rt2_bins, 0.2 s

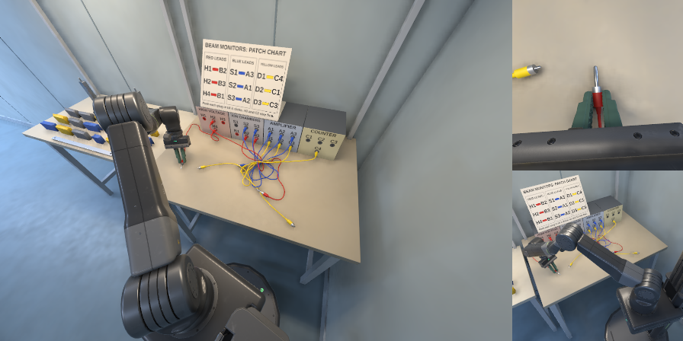R 525 -389 868, -27 32 -91, 77 63 -1, 13. Base. Head -57 50. Camera -126 -67 1532, 34 -54 -77, -84 -54 0

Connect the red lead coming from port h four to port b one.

0 129 125 142 128 128 126 255 128 128 128 128 128
